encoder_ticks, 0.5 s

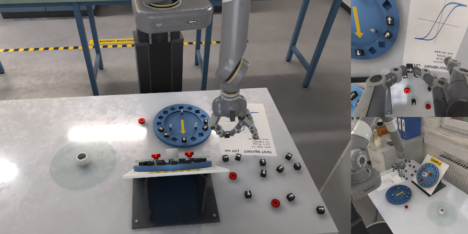R joints -25 49 -9 117 37 21 -109, 487 155 827, -2 9 -100, 14 99 9, 13, tips 0 -19 176, 30 95 177, 0 17 178, -30 95 176. Torso joints 860. Base. Camera 1176 -184 1600, -71 15 -69, 20 98 1
1762,2604,1942,3383,2471,2288,806,13,0,-19,176,30,95,177,0,17,178,-30,95,176,860,0,0,2048

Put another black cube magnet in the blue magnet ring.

1922,2578,2035,3495,2513,2181,719,0,0,-9,172,30,94,177,0,3,172,-30,95,176,860,0,0,2048
